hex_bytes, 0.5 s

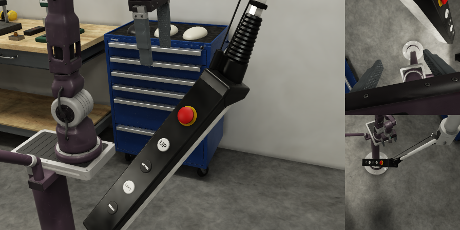R -37 223 749, 5 100 7, -36 8 -93, 91. Camera 653, -1 45 89, 100 1 0

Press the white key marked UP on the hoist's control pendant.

8BACF58DCBC99398ECC8C
